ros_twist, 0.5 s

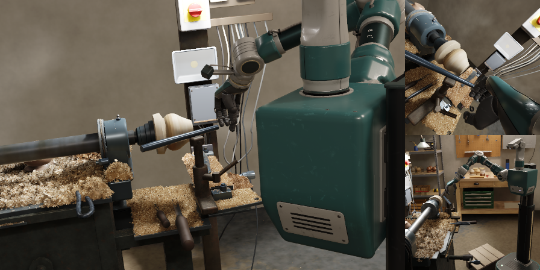R 506 -408 1080, 5 -2 -100, 85 -52 5, 35, tips 15 22 124, 21 71 125, 4 72 125, -13 72 121, -28 74 109. Camera -281 764 1459, 57 -77 -27, -81 -57 -9

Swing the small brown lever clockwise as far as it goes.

twist: {linear: {x: -0.007, y: 0.020, z: -0.120}, angular: {x: -0.03, y: -0.05, z: -0.25}}
gripper: {position: 0.036}
thumb: {thumb_x: 0.000, thumb_y: 0.000, thumb_z: 0.000}
index: {index_x: 0.000, index_y: 0.000, index_z: 0.000}
middle: {middle_x: 0.000, middle_y: 0.000, middle_z: 0.000}
ring: {ring_x: 0.000, ring_y: 0.000, ring_z: 0.000}
little: {little_x: 0.000, little_y: 0.000, little_z: 0.000}
